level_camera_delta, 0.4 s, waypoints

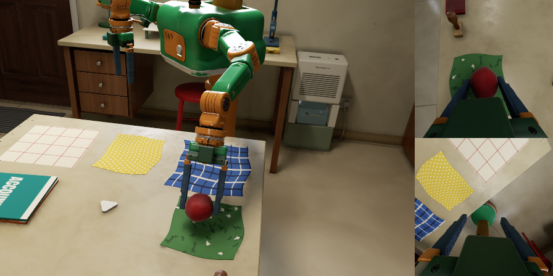R -241 409 1133, 0 100 0, -59 0 81, 80. L 8 530 654, -11 89 -45, -98 -4 17, 63. Camera 583, 2 48 88, 100 -5 0

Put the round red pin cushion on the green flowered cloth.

R500500500 L504527492499498499495
